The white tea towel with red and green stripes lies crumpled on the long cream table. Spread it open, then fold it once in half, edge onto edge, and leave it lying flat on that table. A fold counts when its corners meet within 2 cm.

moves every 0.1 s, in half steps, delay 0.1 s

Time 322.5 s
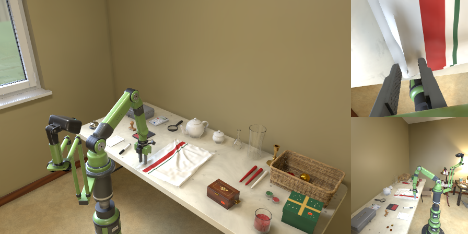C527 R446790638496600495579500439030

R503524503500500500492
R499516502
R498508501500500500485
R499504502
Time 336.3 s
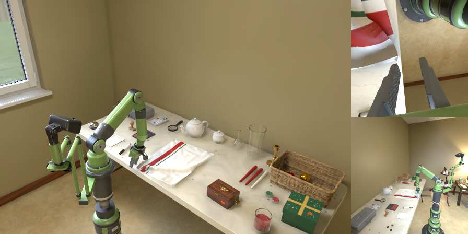C527 R431785631469595504452488413035

hold
hold
hold
R534484505498502493540
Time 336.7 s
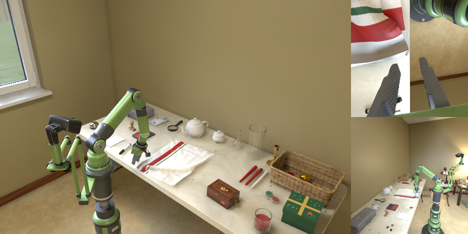C527 R433783634469595504452488413035

R570468510496504484540
R596460506495506480540
R600466495495506480540
R606480474494508482500
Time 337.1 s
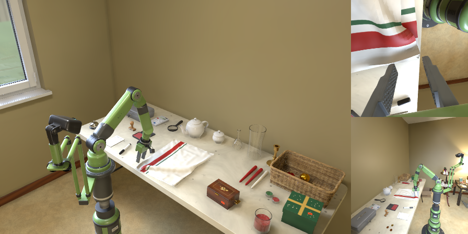C527 R444779635477597503449490414052

R607496455496510484500
R609506446498510485500
R610508444498510485500
R608508443498510485500
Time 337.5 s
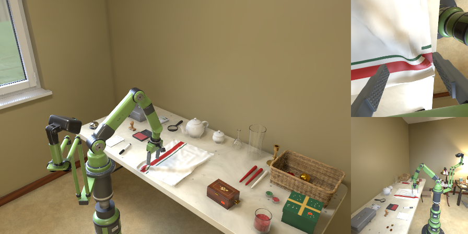C527 R468776626489599501442495419080

R606508443498510485500
R602512442497508487500
R595518444499506489500
R585528444
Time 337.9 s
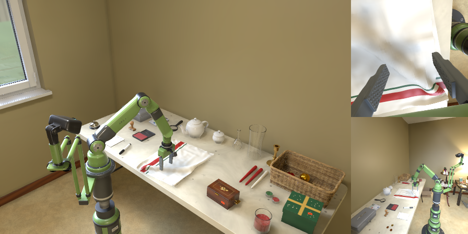C527 R489778615498600500437499422080

R570538446
R550542457499500498500
R534542472
R520538487
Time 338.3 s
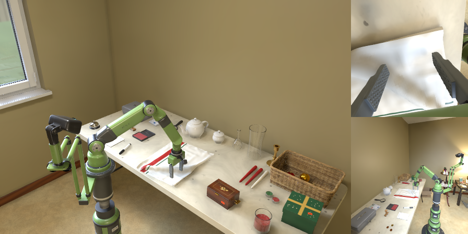C527 R502785605500600500436500423080

R510534492
R508520494
R511508490
R516500488
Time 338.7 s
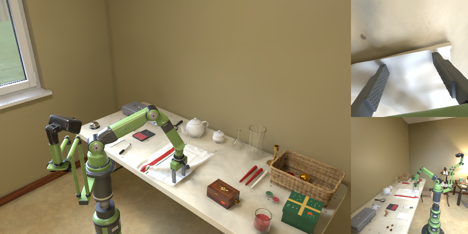C527 R504791603500600500436500423080

R514500487
R510500492
hold
hold
